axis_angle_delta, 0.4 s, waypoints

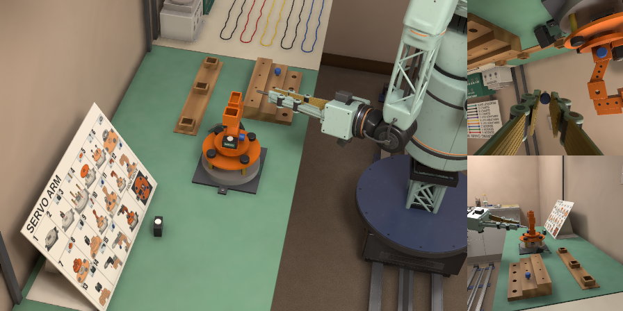R 548 384 185, 92 -37 -16, 40 86 32, 19. Base. Camera 426 1780 1339, 12 -70 -71, -98 -20 4

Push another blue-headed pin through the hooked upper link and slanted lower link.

position: -1.0 7.3 0.5; rotation: -0.66 -0.18 0.73 26.0; gripper: 1.3
base: 0.0 0.0 0.0
